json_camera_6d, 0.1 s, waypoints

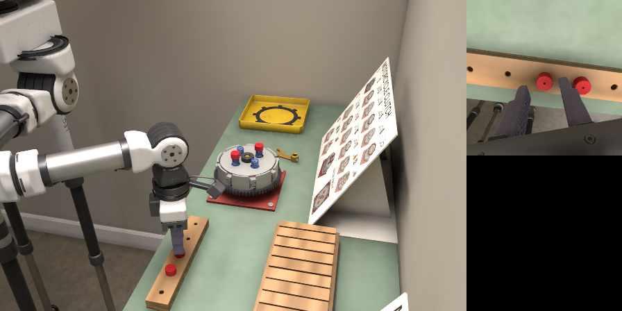R -110 171 914, 2 85 53, 11 52 -85, 36. Base. Camera 685, -3 -85 -53
{"arm": {"position": [-0.110, 0.171, 0.914], "rotation": [0.994, -0.079, 0.081, 0.110, 0.522, -0.846], "gripper": 0.036}, "base": [0.000, 0.000, 0.000]}

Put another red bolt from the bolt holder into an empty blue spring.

{"arm": {"position": [-0.110, 0.178, 0.918], "rotation": [0.994, -0.076, 0.077, 0.105, 0.519, -0.848], "gripper": 0.036}, "base": [0.000, 0.000, 0.001]}
